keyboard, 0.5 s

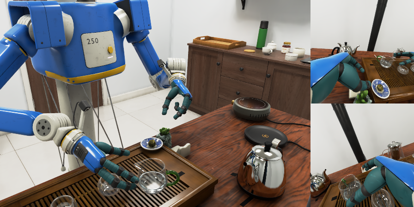R -62 389 512, 86 47 21, 24 0 -97, 96, tips 15 -12 123, 21 106 124, 4 106 125. L 57 370 779, -50 65 -57, -75 0 66, 19, tips 15 -23 124, 15 -71 125, 6 -44 74. Camera 521, 0 39 92, 100 -1 0

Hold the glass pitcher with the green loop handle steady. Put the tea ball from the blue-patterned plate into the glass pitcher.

R> d44 f42 w12
